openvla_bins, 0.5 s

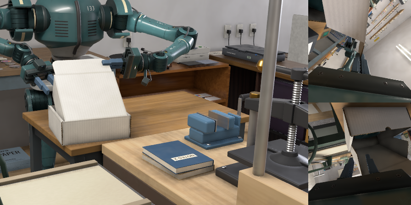R -349 -46 1664, 62 63 -46, 72 -23 65, 36. L -174 -138 1732, -93 6 -37, 22 -71 -67, 2. Base. Camera 561, 4 -96 -27

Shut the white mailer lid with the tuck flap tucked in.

108 123 126 135 108 130 83 128 128 128 128 128 128 0 128 128 128
